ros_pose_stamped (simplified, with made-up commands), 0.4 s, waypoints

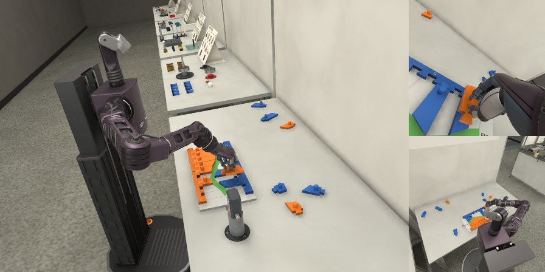R 490 -185 77, 4 3 -100, 100 6 4, 9, tips 13 27 104, 20 47 106, 5 49 105, -8 35 48, -17 33 45. Base. Camera 604 -1201 773, -16 87 -47, 99 11 -13
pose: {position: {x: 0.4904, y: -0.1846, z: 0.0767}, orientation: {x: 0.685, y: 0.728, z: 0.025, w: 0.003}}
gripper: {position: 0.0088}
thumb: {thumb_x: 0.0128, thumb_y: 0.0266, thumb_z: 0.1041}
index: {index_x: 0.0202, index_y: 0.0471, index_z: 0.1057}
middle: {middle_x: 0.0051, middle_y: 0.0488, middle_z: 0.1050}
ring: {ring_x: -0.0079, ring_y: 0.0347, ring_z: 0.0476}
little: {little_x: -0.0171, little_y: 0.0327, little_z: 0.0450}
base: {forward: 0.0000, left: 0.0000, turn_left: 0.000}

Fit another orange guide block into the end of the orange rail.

pose: {position: {x: 0.4211, y: -0.2550, z: 0.0703}, orientation: {x: 0.687, y: 0.726, z: 0.031, w: 0.004}}
gripper: {position: 0.0000}
thumb: {thumb_x: 0.0144, thumb_y: 0.0366, thumb_z: 0.1010}
index: {index_x: 0.0187, index_y: 0.0406, index_z: 0.1035}
middle: {middle_x: 0.0048, middle_y: 0.0440, middle_z: 0.1031}
ring: {ring_x: -0.0081, ring_y: 0.0348, ring_z: 0.0473}
little: {little_x: -0.0165, little_y: 0.0327, little_z: 0.0453}
base: {forward: 0.0000, left: 0.0002, turn_left: 0.000}
